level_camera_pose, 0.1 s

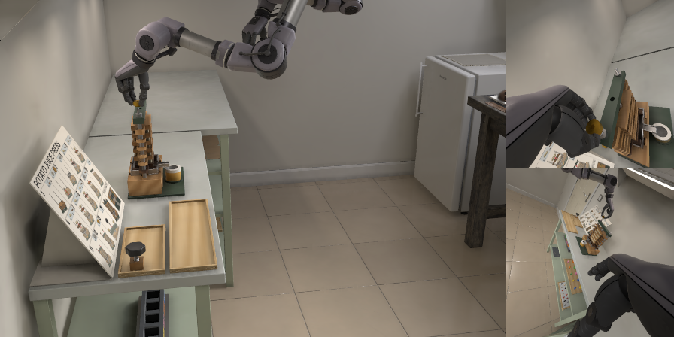R 9 429 2285, 0 100 0, -60 0 -80, 96, tips 15 -10 124, 26 103 125, 5 104 125, -11 40 66, -27 37 59. L -350 448 1659, 0 100 1, 80 1 -60, 19, tips 15 -30 124, 22 -66 125, 5 -62 124, -12 -43 56, -28 -40 51. Base. Camera 757, -1 37 93, 100 2 0
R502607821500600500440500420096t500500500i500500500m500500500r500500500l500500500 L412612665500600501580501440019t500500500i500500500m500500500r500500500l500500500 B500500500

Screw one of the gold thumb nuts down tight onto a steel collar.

L412612664500600501580501440004t504477492i499516495m500508497
